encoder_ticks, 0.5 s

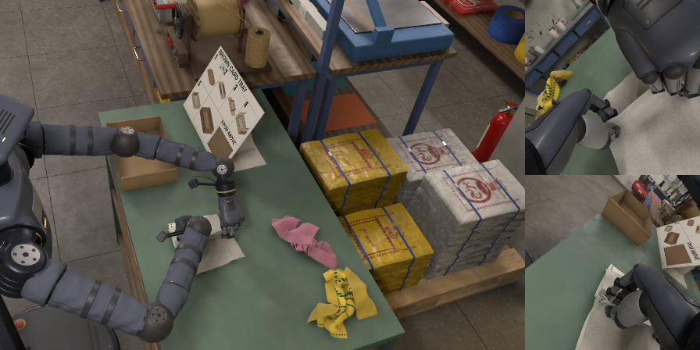R joints 67 34 -78 92 94 -59 -39, 508 -36 870, 0 1 -100, 1 100 1, 0, tips 11 33 123, 23 50 124, 2 48 125, -10 40 60, -21 40 54. L joints 77 1 -83 33 113 -66 -69, 648 -37 868, -1 -1 -100, 1 100 -1, 0, tips 16 -41 122, 23 -56 124, 6 -55 124, -11 -43 56, -22 -42 51. Torso joints 677. Base. Camera 224 -1038 2270, 33 62 -72, 93 -36 11
2813,2430,1163,3097,3117,1375,1603,0,11,33,123,23,50,124,2,48,125,-10,40,60,-21,40,54,2924,2064,1104,2421,3330,1298,1266,0,16,-41,122,23,-56,124,6,-55,124,-11,-43,56,-22,-42,51,677,0,0,2048

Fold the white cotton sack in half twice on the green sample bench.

2836,2434,1177,3114,3128,1349,1625,0,17,54,115,21,40,120,5,38,119,-11,42,56,-21,41,51,2947,2082,1111,2462,3322,1285,1303,0,18,-58,115,22,-47,121,5,-46,120,-11,-43,56,-22,-42,51,678,0,0,2048
